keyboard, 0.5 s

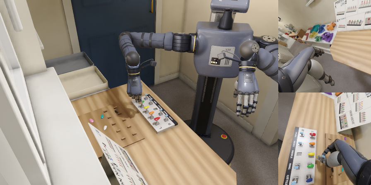R -12 743 959, 8 95 30, 0 31 -95, 0, tips 16 37 124, 16 57 125, 7 45 62, -11 43 56, -22 42 51. L 390 597 720, 0 100 0, 18 0 98, 96, tips 15 12 123, 21 -106 124, 4 -106 125, -13 -107 122, -28 -104 102. Base. Camera 873, -1 59 81, 100 2 0

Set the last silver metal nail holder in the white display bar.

R> d75 f25 w21 i1 q22 l9
